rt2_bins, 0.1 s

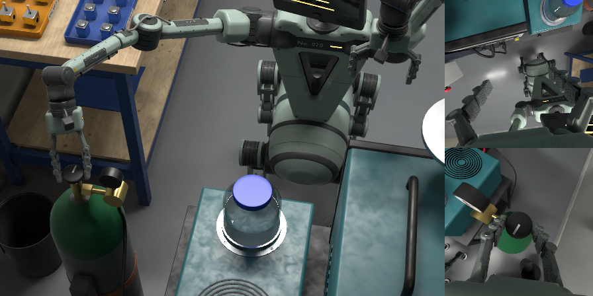R 717 -551 1033, 57 19 -80, 32 -95 0, 54. L 454 158 1234, 0 0 -100, 0 -100 0, 116. Camera 1672 39 2500, -59 -13 -79, -19 98 -2

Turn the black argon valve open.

0 128 128 128 128 128 132 180 128 128 128 128 128 128 0
